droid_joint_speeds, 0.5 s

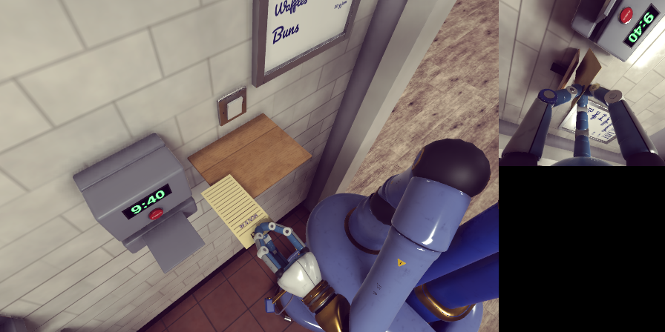R joints -100 16 9 125 -76 104 142, 194 341 18, 100 0 0, 0 0 100, 0, tips 0 -7 146, 5 4 146, -6 4 145. Torso joints 516. Camera 37 509 600, 43 -36 -83, -63 -78 1

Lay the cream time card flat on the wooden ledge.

[0.06, -0.25, -0.01, 0.37, 0.00, -0.10, 0.10, 0.89, 0.000, 0.000, 0.000, 0.000, 0.000, 0.000, 0.000, 0.000, 0.000, 0.000]
